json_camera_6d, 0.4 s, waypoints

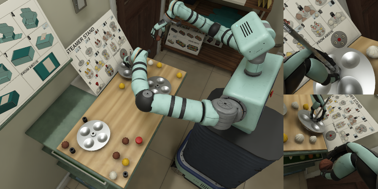R 101 -358 1284, -1 59 80, -98 14 -11, 27, tips 13 19 104, 20 59 105, 5 58 105. L -64 -166 1217, 12 43 90, 84 44 -32, 17, tips 12 -25 104, 20 -55 105, 6 -54 105. Base. Camera 1795, 1 -59 -81
{"right": {"position": [0.101, -0.358, 1.284], "rotation": [0.177, 0.792, -0.584, -0.984, 0.137, -0.112], "gripper": 0.027, "thumb": [0.013, 0.019, 0.104], "index": [0.020, 0.059, 0.105], "middle": [0.005, 0.058, 0.105]}, "left": {"position": [-0.064, -0.166, 1.217], "rotation": [0.532, -0.788, 0.309, 0.839, 0.440, -0.320], "gripper": 0.017, "thumb": [0.012, -0.025, 0.104], "index": [0.020, -0.055, 0.105], "middle": [0.006, -0.054, 0.105]}, "base": [0.000, 0.000, 0.000]}

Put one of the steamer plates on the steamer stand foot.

{"right": {"position": [0.080, -0.339, 1.273], "rotation": [0.177, 0.792, -0.584, -0.984, 0.137, -0.112], "gripper": 0.012, "thumb": [0.013, 0.037, 0.100], "index": [0.019, 0.050, 0.103], "middle": [0.005, 0.048, 0.102]}, "left": {"position": [-0.064, -0.166, 1.218], "rotation": [0.532, -0.789, 0.308, 0.839, 0.441, -0.320], "gripper": 0.019, "thumb": [0.012, -0.023, 0.104], "index": [0.020, -0.056, 0.105], "middle": [0.006, -0.055, 0.105]}, "base": [0.001, 0.000, 0.001]}
